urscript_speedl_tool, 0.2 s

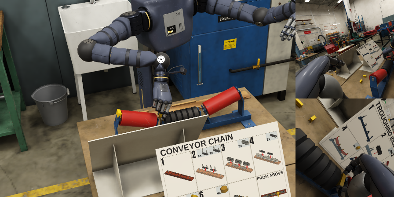R -13 962 1397, -28 96 -9, 26 -1 -96, 15, tips 15 26 124, 15 68 125, 7 45 63, -10 42 56, -22 42 50. L 522 743 1606, -56 78 -29, 28 50 82, 96, tips 15 12 123, 21 -106 124, 4 -106 125, -13 -107 122, -28 -104 102. Camera 1079, -4 53 85, 100 7 0

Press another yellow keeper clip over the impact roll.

speedl(in_tool([0.000, 0.000, 0.000, 0.00, 0.00, 0.00]), a=5) # right
rq_move(255) # right
set_thumb([0.000, 0.000, 0.000]) # right
set_index([0.000, 0.000, 0.000]) # right
set_middle([0.000, 0.000, 0.000]) # right
set_ring([0.000, 0.000, 0.000]) # right
set_little([0.000, 0.000, 0.000]) # right
speedl(in_tool([0.000, 0.000, 0.000, 0.00, 0.00, 0.00]), a=5) # left
rq_move(0) # left
set_thumb([0.000, 0.000, 0.000]) # left
set_index([0.000, 0.000, 0.000]) # left
set_middle([0.000, 0.000, 0.000]) # left
set_ring([0.000, 0.000, 0.000]) # left
set_little([0.000, 0.000, 0.000]) # left
